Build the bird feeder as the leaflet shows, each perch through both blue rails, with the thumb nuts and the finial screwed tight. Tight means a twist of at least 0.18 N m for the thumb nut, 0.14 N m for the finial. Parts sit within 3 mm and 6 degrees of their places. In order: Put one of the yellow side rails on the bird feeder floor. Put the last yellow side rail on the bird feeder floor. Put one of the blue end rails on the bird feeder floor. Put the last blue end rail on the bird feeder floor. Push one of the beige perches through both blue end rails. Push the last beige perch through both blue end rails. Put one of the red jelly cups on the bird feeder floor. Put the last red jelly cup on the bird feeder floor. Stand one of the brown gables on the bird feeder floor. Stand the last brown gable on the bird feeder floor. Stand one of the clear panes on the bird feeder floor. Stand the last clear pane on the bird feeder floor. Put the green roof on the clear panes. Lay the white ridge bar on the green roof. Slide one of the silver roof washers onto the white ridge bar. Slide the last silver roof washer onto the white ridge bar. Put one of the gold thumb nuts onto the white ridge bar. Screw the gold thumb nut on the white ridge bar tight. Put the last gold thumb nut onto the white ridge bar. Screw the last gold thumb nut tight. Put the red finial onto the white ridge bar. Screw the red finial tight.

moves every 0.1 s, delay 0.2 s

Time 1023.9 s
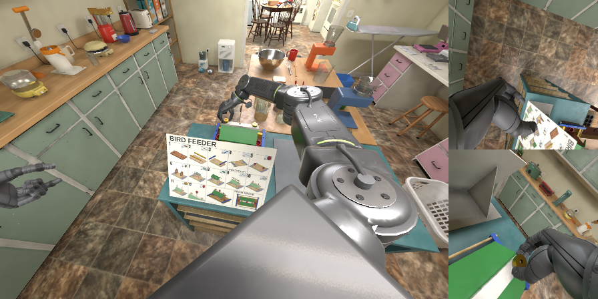C552 R502628397500600500401500489019t513521604i520552605m506553605r492533555l482533549e555564337 L394582292560540569532409525025t513487605i513434606m506463562r492466556l482467550e380536192 E465552

R501499499500524500500r500500498
R501499498500533500500m499494498r500500498l500500498
R501499498501538500500
R501499498501540500500t501512497i499495499r500500498l500500498e520481496
R500499499500540500500t502514496i499494498m500493497r500500498
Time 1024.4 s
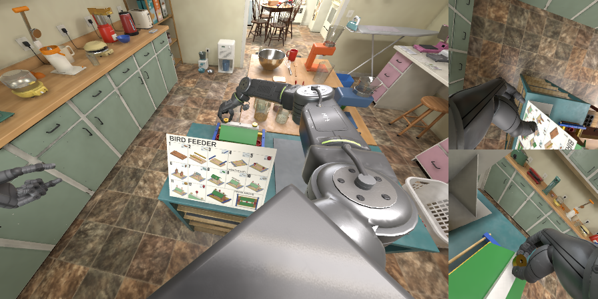C552 R502628397501600500401501515018t512522604i520552605m506554605r492533551l483533546e563562336 L394582292560540569532409525025t513487605i513434606m506463562r492466556l482467550e380536192 E465552

R500499499500540501500t502515496i499493498m500492497r500501498l500501498
R500499498500540501500r500501498
R500499498500540501500
R500499498500540501500r500501499l500501499
R499499499501540500500e488499505
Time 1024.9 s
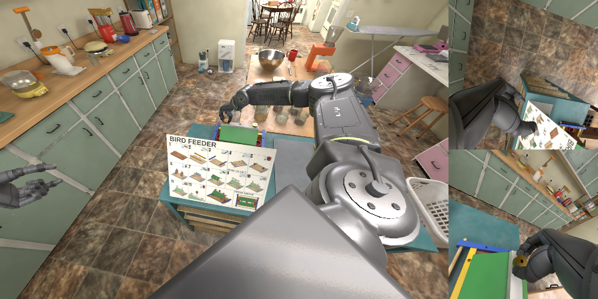C552 R502628397501600500428501569018t512523604i520552605m506554605r492534549l482534544e569554335 L394582292560540569532409525025t513487605i513434606m506463562r492466556l482467550e380536192 E465552

R499499500501541500500
R499499501501541500500
R500499501501541500500r500501499e474502508
R500499500500541499500
R501499499500541499500
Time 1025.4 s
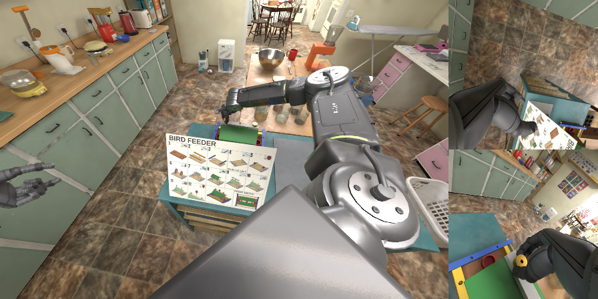C552 R501627397500600500480500598017t512523604i520551605m506554605r492535548l482535543e565552336 L394581292560540569532409525025t513487605i513434606m506463562r492466556l482467550e380535192 E465552

R501499498500540499500
R500499498500540499500e464504506
R500500498499539499500e459499506
R500500498499534500500e462495504
R500500499500527500500t504514496m499491496
